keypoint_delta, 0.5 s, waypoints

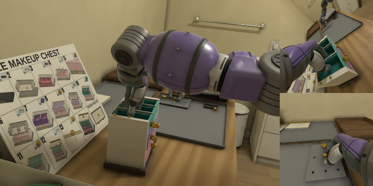R 193 398 1174, -34 84 -43, -78 0 63, 14, tips 15 26 124, 15 68 126, 6 43 74, -10 40 66. L 5 290 683, -12 99 3, -22 0 -98, 23, tips 15 -28 124, 21 -66 125, 4 -66 125, -13 -67 122. Base. Camera 426, 3 32 95, 100 -9 0

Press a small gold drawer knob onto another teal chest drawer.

R500500500490500508510500492t500508500i501489500m500500500r500500500 L500500500500500504498500496t500500500i500500500m500500500r500500500 B500500500
